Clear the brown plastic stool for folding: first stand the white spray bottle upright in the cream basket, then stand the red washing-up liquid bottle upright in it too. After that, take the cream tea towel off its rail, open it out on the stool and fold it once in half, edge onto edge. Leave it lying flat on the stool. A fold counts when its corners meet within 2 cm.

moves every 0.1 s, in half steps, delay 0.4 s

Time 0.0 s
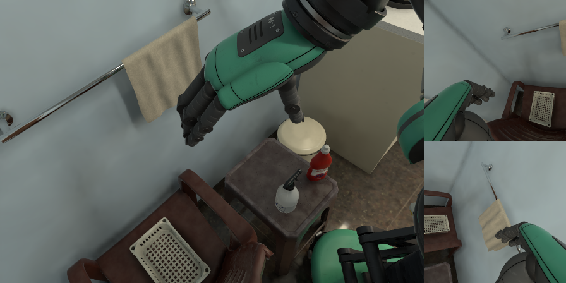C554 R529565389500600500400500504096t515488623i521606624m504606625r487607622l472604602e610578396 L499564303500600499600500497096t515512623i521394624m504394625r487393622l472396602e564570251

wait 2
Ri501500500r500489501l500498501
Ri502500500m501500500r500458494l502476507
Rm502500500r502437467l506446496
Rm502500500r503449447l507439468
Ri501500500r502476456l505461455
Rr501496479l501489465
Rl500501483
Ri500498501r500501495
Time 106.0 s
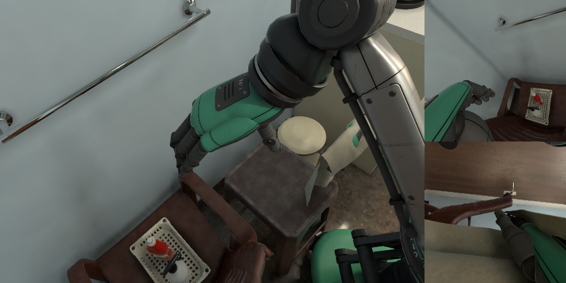C554 R567706380411546508477472407029t556604574i527642599m505653602r483645597l461623585e672669345 L494580303504600500600496497096t515512623i521394624m504394625r487393622l472396602e554585250

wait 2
R505502504
R508504509
R513506516
R518508522e495508503
R518510525e496512499
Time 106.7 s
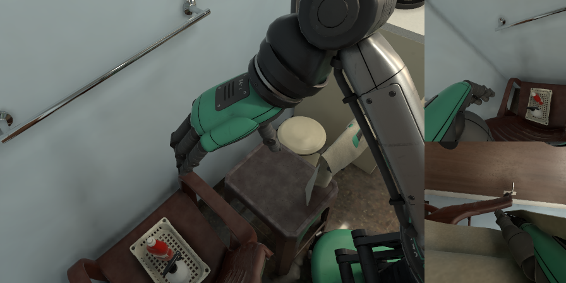C554 R567706380411546508477472407029t556604574i527642599m505653602r483645597l461623585e672669345 L494580303504600500600496497096t515512623i521394624m504394625r487393622l472396602e554585250

R517512527e491520498
R508516525e488524506
R497518523
R486522524
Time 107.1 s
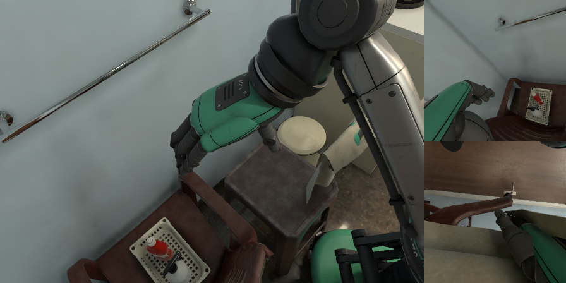C554 R570707383411545508477472407029t556604574i527642599m505653602r483645597l461623585e671670345 L494579303504600500600496497096t515512623i521394624m504394625r487393622l472396602e554585249

R479522527
R471520530498500499500
R467518532
R464518535498500499500
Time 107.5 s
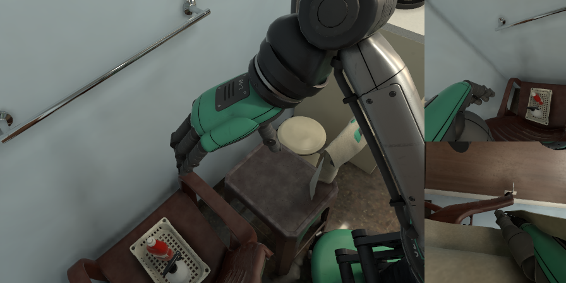C554 R571711388411545508477472407029t556604574i527642599m505653602r483645597l461623585e668675348 L494580303504600500600496497096t515512623i521394624m504394625r487393622l472396602e554585249

R463518537497502500500e477518545
R463522537497502498500e474516548
R467526535495500496500
R468528533494500495500
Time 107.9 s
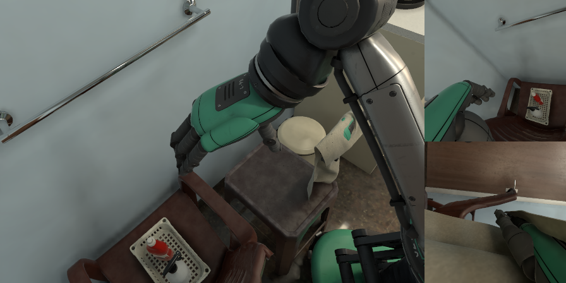C554 R566715394411546507478471407029t556604574i527642599m505653602r483645597l461623585e665679355 L494580303504600500600496497096t515512623i521394624m504394625r487393622l472396602e554585249

R471528530495502493500
R477522525497502495500
R485514516498500496500
R492508507
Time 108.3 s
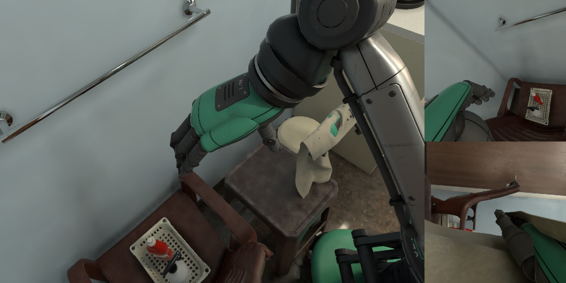C554 R558720402412547506477469408029t556604574i527642599m505653602r483645597l461623585e660683365 L494580303504600500600496497096t515512623i521394624m504394625r487393622l472396602e554585249

R499502502i500501498
hold
Ri500502497
Ri500503497
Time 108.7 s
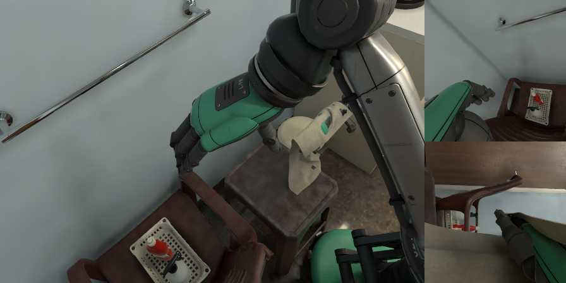C554 R554724407413550505476466409029t556604574i527642599m505653602r483645597l461623585e654686371 L494580303504600500600496497096t515512623i521394624m504394625r487393622l472396602e554585249

hold
Ri500503497
Ri500502497
hold
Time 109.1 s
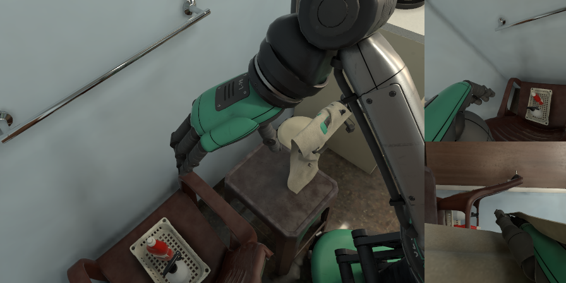C554 R553725407414550505476466409029t556604574i527641600m505653602r483645597l461623585e654686371 L494580303504600500600496497096t515512623i521394624m504394625r487393622l472396602e554585249

hold
Ri500501498
Ri500501498
Ri500501498
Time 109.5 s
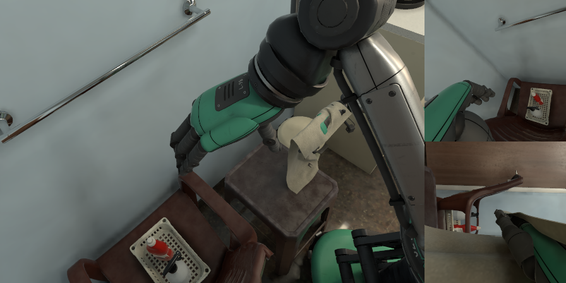C554 R553725407414550505476466409030t556604574i527643597m505653602r483645597l461623585e654686371 L494580303504600500600496497096t515512623i521394624m504394625r487393622l472396602e554585249

hold
hold
hold
hold
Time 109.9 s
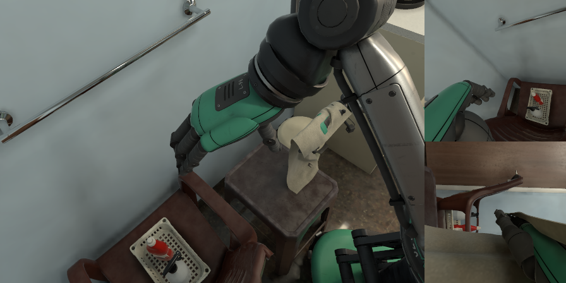C554 R553725407414550505476466409029t556604574i526641600m505653602r483645597l461623585e654686371 L494580303504600500600496497096t515512623i521394624m504394625r487393622l472396602e554585249

hold
R495500496
R489500491
R482502483
R476502478
R473502476
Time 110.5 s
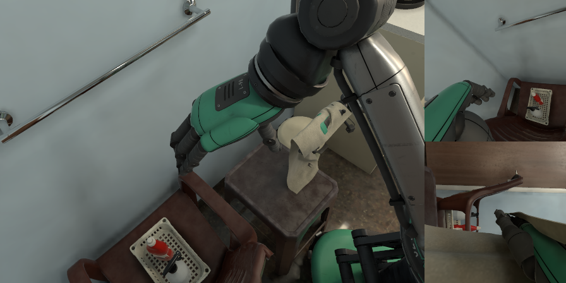C554 R553725407414550505476466409029t556604574i526641600m505653602r483645597l461623585e654686371 L494580303504600500600496497096t515512623i521394624m504394625r487393622l472396602e554585249

R472502475e496504502
R472502475e496502502
R472502475498500499500e494504501
R472500475e493506499
